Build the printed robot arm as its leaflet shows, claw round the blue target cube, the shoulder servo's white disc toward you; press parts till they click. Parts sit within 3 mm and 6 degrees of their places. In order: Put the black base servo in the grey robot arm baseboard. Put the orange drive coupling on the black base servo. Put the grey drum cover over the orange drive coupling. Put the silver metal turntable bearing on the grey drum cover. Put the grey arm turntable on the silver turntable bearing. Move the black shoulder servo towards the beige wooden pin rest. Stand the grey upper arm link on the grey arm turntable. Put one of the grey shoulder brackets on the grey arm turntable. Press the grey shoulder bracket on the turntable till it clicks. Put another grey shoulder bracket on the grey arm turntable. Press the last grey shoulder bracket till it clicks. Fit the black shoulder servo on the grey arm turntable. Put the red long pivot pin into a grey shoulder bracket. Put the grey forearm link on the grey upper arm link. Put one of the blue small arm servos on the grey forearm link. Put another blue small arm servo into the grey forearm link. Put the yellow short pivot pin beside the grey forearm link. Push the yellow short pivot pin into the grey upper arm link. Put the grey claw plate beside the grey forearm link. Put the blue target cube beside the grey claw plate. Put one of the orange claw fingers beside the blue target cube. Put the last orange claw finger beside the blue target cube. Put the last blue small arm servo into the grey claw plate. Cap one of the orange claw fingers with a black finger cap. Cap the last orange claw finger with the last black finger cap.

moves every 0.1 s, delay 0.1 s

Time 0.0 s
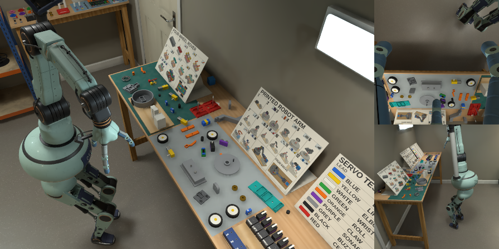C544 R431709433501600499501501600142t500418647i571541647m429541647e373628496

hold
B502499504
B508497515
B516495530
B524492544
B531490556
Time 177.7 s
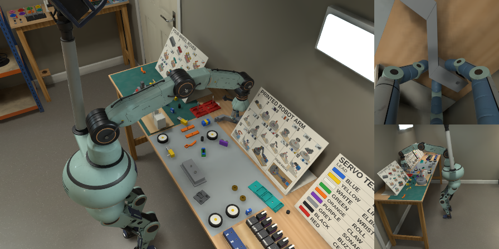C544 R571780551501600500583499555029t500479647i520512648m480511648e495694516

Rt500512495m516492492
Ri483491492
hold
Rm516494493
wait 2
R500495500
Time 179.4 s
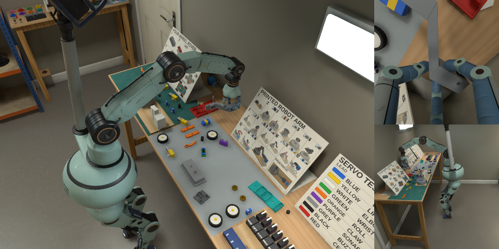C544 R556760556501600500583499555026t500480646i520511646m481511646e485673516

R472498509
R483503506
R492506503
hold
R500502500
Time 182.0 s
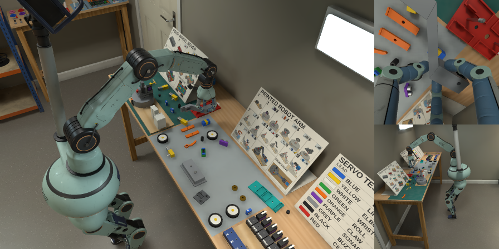C544 R526758550502600501583498556027t500480646i520511646m481511646e457662506

R473471508505486488500
R464473511506480481500
R455477513506476475500
R450480515505473472500t501510496i481492491
R457486513503478477500
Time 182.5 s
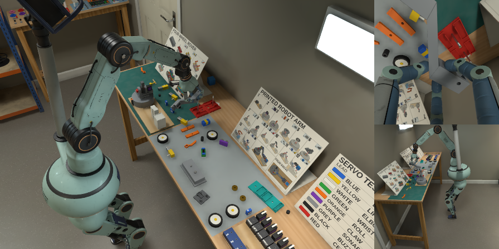C544 R509744556532593515553469579027t500480646i520511646m481511646e436642499

R468492510501484482500
R475496508500488485500
R475496508500488486500
R473496509499488485500
R472496509498489483500
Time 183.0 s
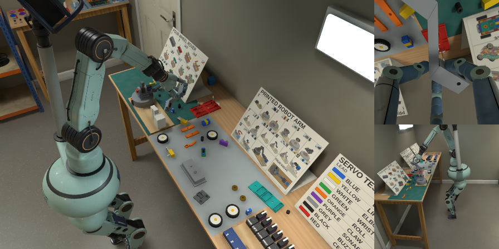C544 R492739562555579529516456588026t500481646i520511646m481511646e421633492

R472495510498489481500
R471494511498488480500
R466495513496487476500
R454494517494485468500
R446493520492485463500
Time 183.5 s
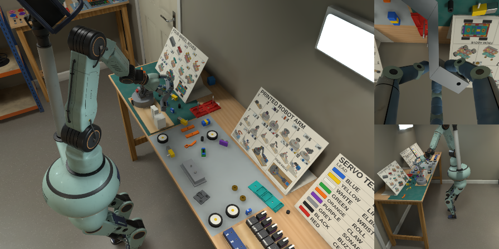C544 R476736569574555538480464591026t500481646i520511646m481511646e415632494

R446494519491488462500
R452497517491492465500
R458502515492495470500
R465507512493498477500
R472513510495499484500
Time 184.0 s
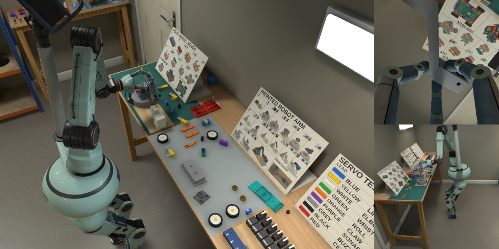C544 R450734579587512547452501588026t500481646i520512646m481511646e405642520

R481516507498500491500
R491514503499500496500t501509496i481491490m516496494
R497510501
R500505500500500499500
R500501500
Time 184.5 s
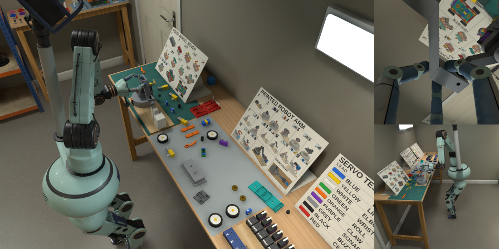C544 R443740581588504547453510588027t500481646i519512646m481511646e398653533

hold
hold
R500502499501499499500
R500504499
R501505500501499499500
R501504500
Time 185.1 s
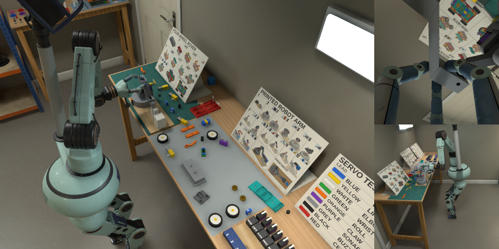C544 R443741581588502548452510587027t500481646i519512646m481511646e398655535

R500504500
R500504500
hold
hold
hold
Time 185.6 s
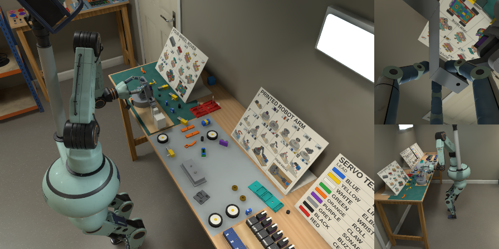C544 R443743581588501548452510587027t500481646i519512646m481511647e399657537

R500501500
R500503500500500499500
R500505500t501508496m518496492
R500505500
R500505500
R500505500
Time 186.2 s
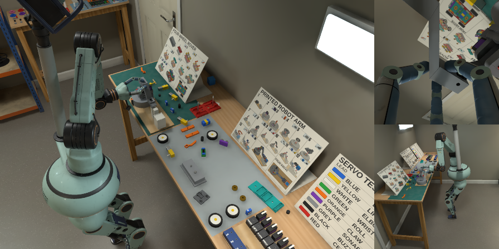C544 R443744581588500548452510587027t500481646i519512646m481511646e398659539

R500505500
R500505500
R500505500
R500505500
R500504500
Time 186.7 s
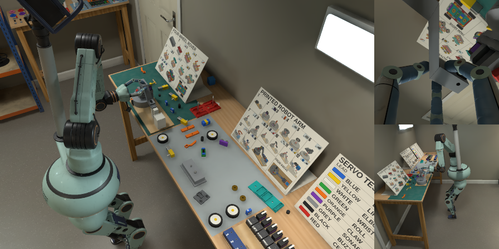C544 R443747581588500548452510587027t500481645i519512646m481511646e398661541

R500503500t501508497i481490490m518497493
hold
Rt501508497i481489489
hold
Rt500504499i490494496m510498497
R500500500500500500500t500501500i500500501m501500500
Rt500498500i502501500m498501500
R501500500t500496500i503502500m497502500
Rt500491499i506504499m494504499
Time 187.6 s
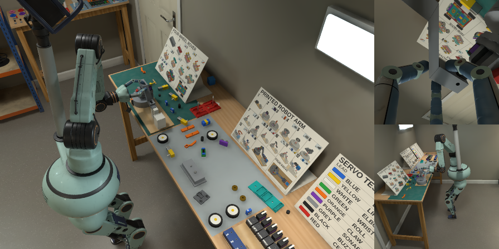C544 R442748581588500548452510587031t500479646i521512647m478512647e398662541

Rt500491500i507504500m494505500
R498499498i505502500m496503500
R493500496
R488500493
R482500491
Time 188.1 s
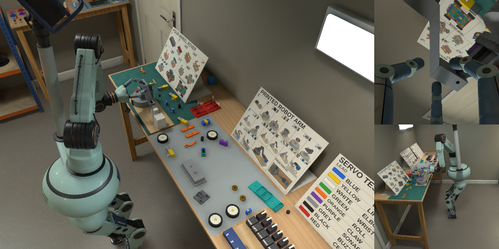C544 R441748580588500548452510587046t500469646i527516646m473516647e397662541

R482500490
R486500493
R493500496
hold
hold
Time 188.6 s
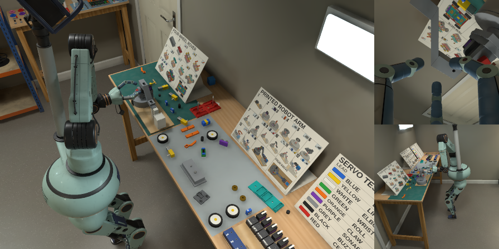C544 R434748576588500548452510587046t500469646i527516646m473516647e391662541

hold
R500494500501500501500t500511500i490494500m510494500
R502487500502500503500t500502500i496498499m504497499
R506481502505501509500t500502500i497499500m503498500
R511477504509501517500t500504500i496498500m505497500
R517478506515503527500t500504500i497498500m504498500
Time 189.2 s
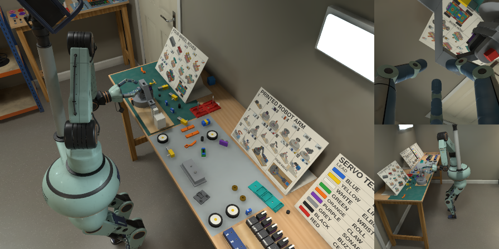C544 R435743577588503548452504588036t500473646i522513646m478512646e392656536

R524483508519506534500t500504500i497498500m504498500
R528488511520510538500i498499500m503499499
R530492513521513540500t500506498i492495497m509495496
R530497513520516539500t500502499i498499499m503498499
R531501513518519539500t500506498i493496497m508495497
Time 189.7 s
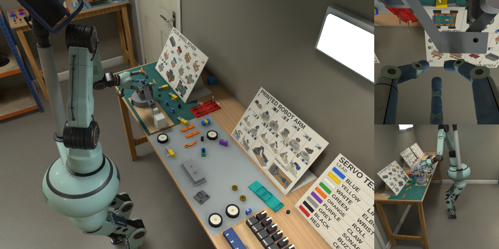C544 R448736581581539543480449584024t500479646i518510646m484509646e405637510

R530505513517523538500t500500501i500500501m499500501
R529510512515525537500t500505499i494496498m505497498
R526516511513528535500t500497502i504502503m494504503
R523520510510530533500i504502502
R520524509508533532500
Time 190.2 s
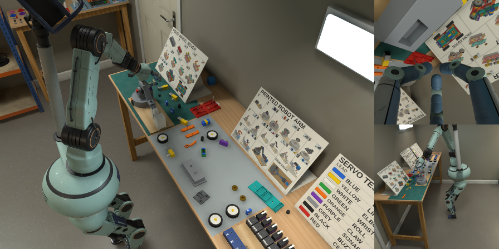C544 R463741587557576531554436555013t500484645i512507644m489506644e414635504

R516527507506535531500
R512530505502537529500
R509530504499537527500
R507529504498534523500
R505528503497530519500
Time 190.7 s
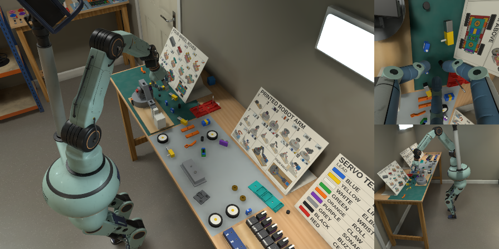C544 R471756590523597512597477497023t500480647i517510647m483510647e426647517

R503525501496523514500
R502521501497515509500
R501519500498510506500
R500516500498507504500
R500510500
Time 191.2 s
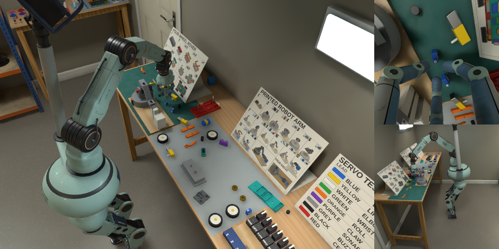C544 R472769591502600502592499460024t500480647i517510647m483510647e435659526

R501503500500501500500
hold
R500500500
R500501500500499500500
R499505499500494500500
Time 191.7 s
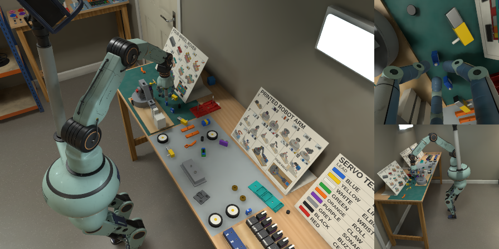C544 R472771591500600501590500457024t500480647i517510647m483510647e436661527

R499509499500489500500
R499513499500490500500
R500514499500494500500
R500514499
R500512500
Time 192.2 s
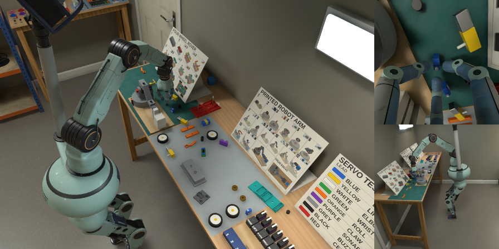C544 R472776590500600501595500470024t500480647i517510647m483510647e437663528

R500508500
R500505500
hold
hold
hold
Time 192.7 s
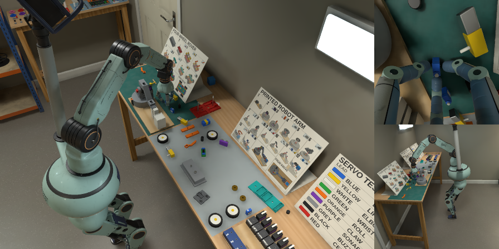C544 R472780590500600501595500470024t500480647i517510647m483510647e438665530

Rt500505500i496498500m505497500
hold
Rt500506500i496498500m505497500
Rt500505500i495497500m505497500
Rt500502499i498499499m503498499
Rt500504497i494497496m506496496
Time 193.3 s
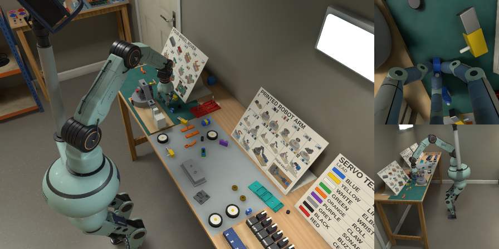C544 R472780590500600501595500470013t500486647i513508647m488507647e438665530

Rt500506496i491495494m509495494
hold
Rt500506498i494494497m505498498
Ri494493497m503499499
hold
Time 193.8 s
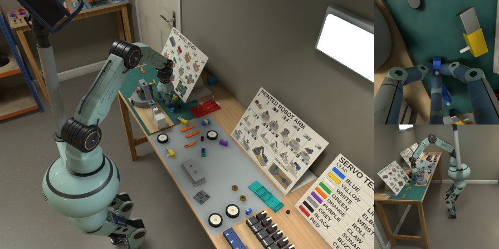C544 R472780590500600501595500470008t500487646i511508645m492504644e438665530

Rt500506497i494492496
hold
R500497500
R500491500
R500480500i495491496
